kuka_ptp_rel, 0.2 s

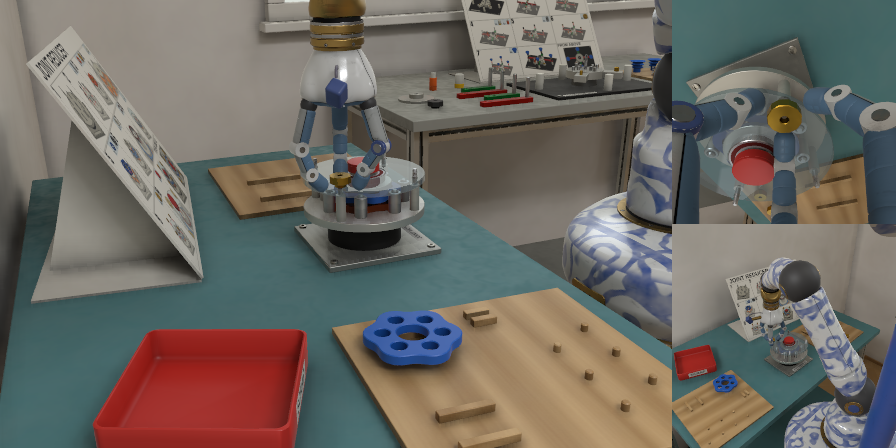R joints -27 28 -51 103 24 61 17, 490 -100 112, 0 -1 -100, 63 -77 1, 33, tips 0 -24 146, 22 13 147, -21 13 147. Torso joints 461. Base. Camera 759 666 361, -30 -88 -36, -94 33 -3

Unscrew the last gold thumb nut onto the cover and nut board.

PTP_REL {A1 -3.31, A2 2.30, A3 -5.22, A4 -0.04, A5 3.51, A6 1.42, A7 22.85}
GRIP(33.6)
